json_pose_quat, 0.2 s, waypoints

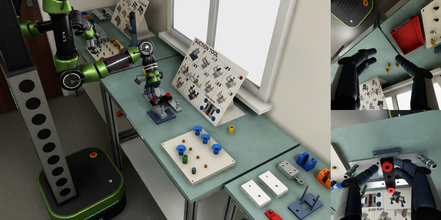R 372 -335 125, 0 0 -100, 13 99 0, 34, tips 0 -26 145, 12 25 147, -12 25 147. L 318 164 188, 26 -6 -96, 68 72 14, 42, tips 0 30 145, 12 -29 146, -12 -29 146. Base. Camera -211 -1302 970, 43 64 -63, 83 -56 -1
{"right": {"position": [0.372, -0.335, 0.125], "rotation": [0.002, 0.064, 0.998, 0.000], "gripper": 0.034, "thumb": [0.000, -0.026, 0.145], "index": [0.012, 0.025, 0.147], "middle": [-0.012, 0.025, 0.147]}, "left": {"position": [0.318, 0.164, 0.188], "rotation": [0.130, 0.377, 0.917, 0.023], "gripper": 0.042, "thumb": [0.000, 0.030, 0.145], "index": [0.012, -0.029, 0.146], "middle": [-0.012, -0.029, 0.146]}, "base": [0.000, 0.000, 0.000]}

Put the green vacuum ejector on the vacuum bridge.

{"right": {"position": [0.368, -0.349, 0.158], "gripper": 0.032, "thumb": [0.000, -0.025, 0.146], "middle": [-0.012, 0.024, 0.147]}, "left": {"index": [0.012, -0.028, 0.146], "middle": [-0.012, -0.028, 0.146]}}
